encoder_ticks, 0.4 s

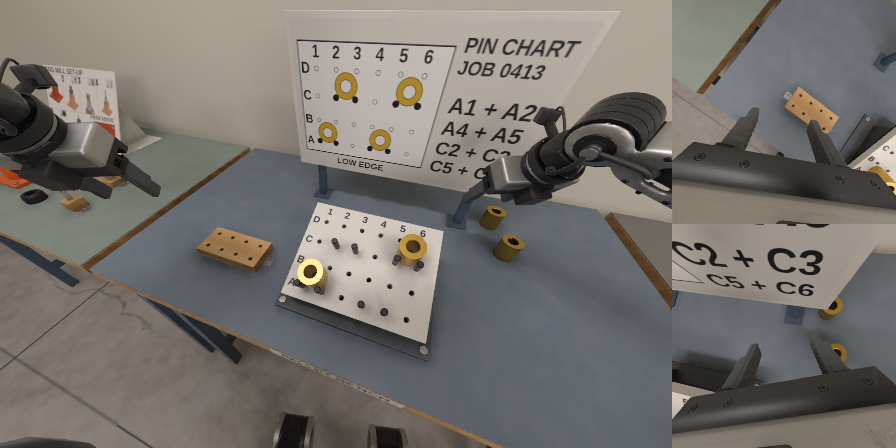R joints 72 60 -63 112 -116 79 41, 518 -261 158, 53 5 -84, 13 -99 2, 67. L joints 80 89 -59 126 -97 89 46, 388 380 219, 43 8 -90, 18 -98 0, 68. Torso joints 378. Base. Head 6 44. Camera 121 8 434, 71 7 -70, 10 -99 0
2865,2733,1329,3321,724,2951,2515,67,2956,3066,1381,3484,949,3064,2570,68,378,0,0,2048,2116,2550

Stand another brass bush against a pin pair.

2830,2803,1299,3221,794,2947,2474,67,2957,3065,1382,3484,949,3065,2570,68,377,0,0,2048,2117,2548
